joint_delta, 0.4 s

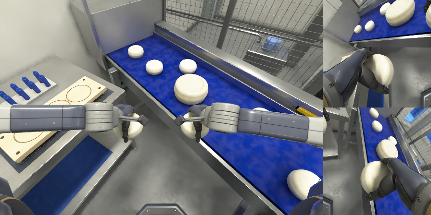R joints 49 79 -104 121 39 -73 77, 427 -132 113, -3 0 -100, 100 8 -3, 96, tips 15 -11 123, 21 113 120, 5 110 124, -12 105 122, -28 102 104. L joints 46 89 -110 121 43 -66 84, 427 125 115, -3 1 -100, -99 10 4, 96, tips 17 13 122, 21 -113 121, 4 -106 126, -12 -102 122, -28 -100 104. Torso joints 582. Base. Head 0 52. Camera 103 -4 637, 62 0 -78, 0 -100 0

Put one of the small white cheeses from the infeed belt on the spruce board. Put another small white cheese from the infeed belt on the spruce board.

R498501503500502498500497t495518501i498474507m500488502r501492502l500500500 L502502501500502500498498t494483502i499526507m501517501r501505502l500500500 B553498581 E501500
